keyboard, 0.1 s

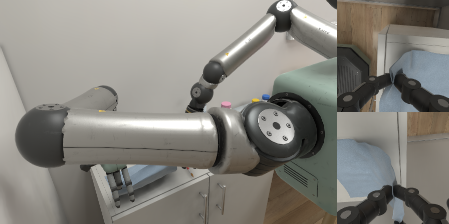R 6 563 709, -38 91 -19, 47 1 -88, 0, tips 0 -6 145, 23 78 145, 0 6 148, -23 77 145. L -202 593 594, -3 100 0, -48 -2 88, 0, tips 0 10 145, 23 -77 145, 0 -7 147, -23 -78 145. Camera 1510, -3 49 87, 100 5 0

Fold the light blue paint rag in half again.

R> d1 f1 s1
